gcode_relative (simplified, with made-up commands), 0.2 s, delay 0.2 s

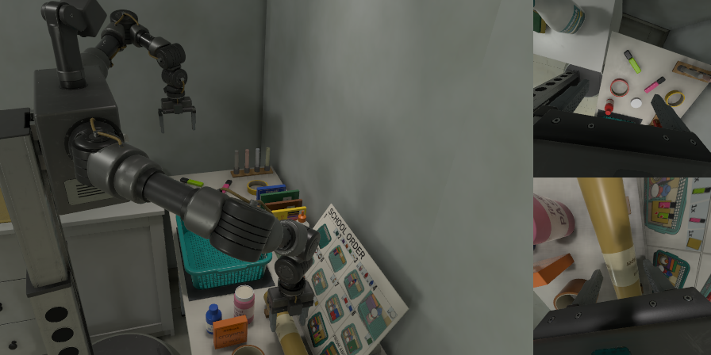R 453 -489 913, 0 0 -100, 99 -15 0, 72. L 401 380 1122, 0 0 -100, 100 -10 0, 110. Base. Camera 37 -1157 1820, 38 77 -51, 91 -42 4

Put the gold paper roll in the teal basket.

T1 G91 G1 X0.4 Y0.4 Z-6.1
